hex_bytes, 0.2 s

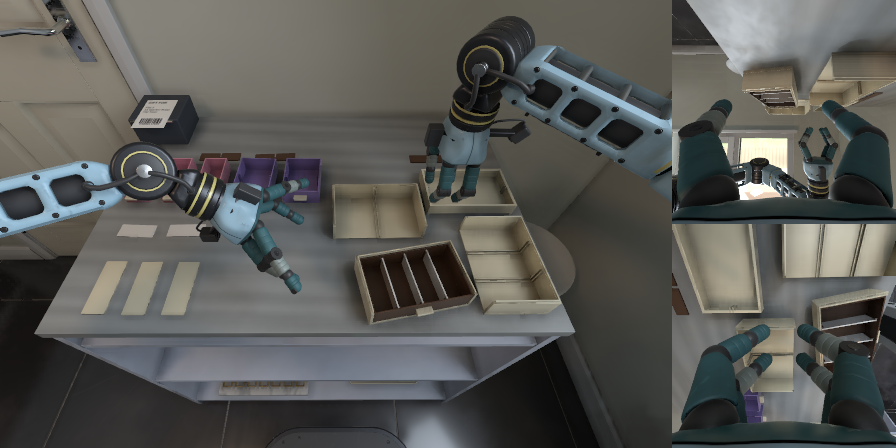R 184 399 384, -1 100 1, 0 1 -100, 27, tips 18 -22 131, 19 22 131, -19 22 131, -19 -22 131. L -54 404 280, 79 62 0, 0 0 100, 93, tips 19 47 131, 19 -62 131, -19 -94 113, -19 94 114. Base. Head 0 53. Camera 532, 0 80 60, 100 0 0

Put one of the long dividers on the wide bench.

9CB9197A6800800800C1C8008008008008008008008008008008008007FD80080380080080029C800800800800800800800800800800800800800800800800800
